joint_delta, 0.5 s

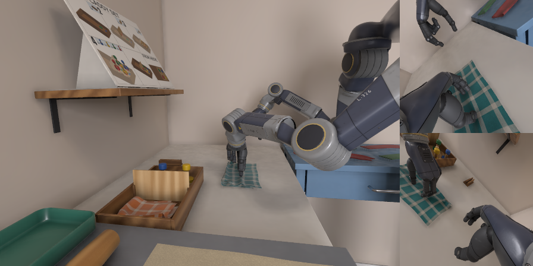R joints 80 35 -49 100 51 -89 -30, 437 -408 904, 0 0 -100, 97 26 0, 60, tips 15 9 125, 24 84 126, 7 84 125, -10 40 66, -21 39 59. L joints -19 51 -41 48 58 -63 -47, 477 -199 815, 0 -2 -100, -1 100 -2, 46, tips 15 -16 124, 23 -77 125, 7 -77 125, -10 -41 66, -21 -39 59. Torso joints 578. Base. Camera 444 668 1114, 21 -96 -17, -98 -21 -3

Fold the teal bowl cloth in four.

R499501500498500501500499t500500500l500500500 L499499500498499503499490t499496500i500504500m500505500r500500499l499500500 B500500500
